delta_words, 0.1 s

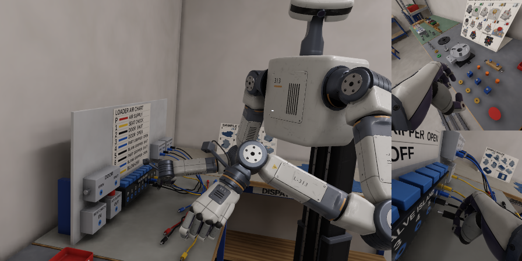R -139 529 1443, -29 90 33, 28 -25 93, 0, tips 18 38 106, 19 53 107, 6 45 62, -10 43 56, -22 41 51. L 14 346 653, -30 93 18, 52 0 86, 18, tips 17 -24 106, 17 -70 107, 6 -44 74, -10 -40 66, -22 -39 60. Base. Camera 574, 1 16 99, 100 -7 0

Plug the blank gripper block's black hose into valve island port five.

R left 10 down 3 away 3 cw 1t503518489i504483489m500500500r500500500l501499501 L right 2 up 1 tipaway 0 open 1t500501500m500500500r500500500l500500500 B500500500
